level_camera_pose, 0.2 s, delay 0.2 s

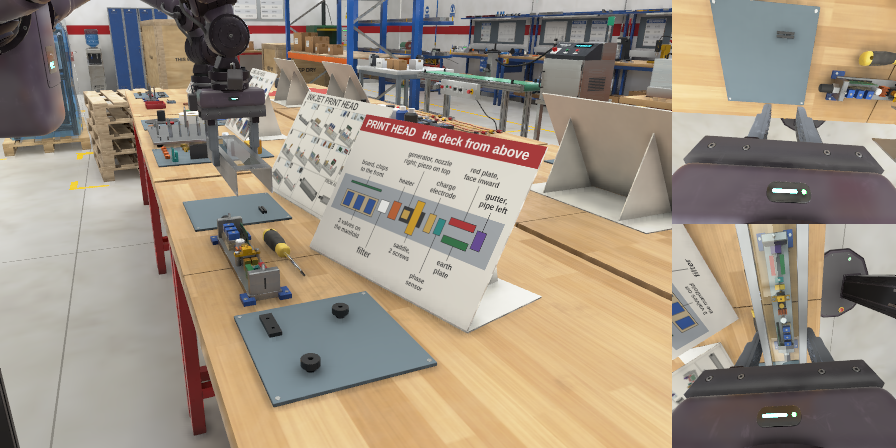R -183 215 955, 0 100 0, -93 0 -36, 58. L -284 243 1224, 0 100 0, 36 0 -93, 36. Base. Camera 1329, 0 34 94, 100 0 0
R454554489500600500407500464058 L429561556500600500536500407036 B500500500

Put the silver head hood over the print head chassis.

R454563489500600500407500464048 L429570556
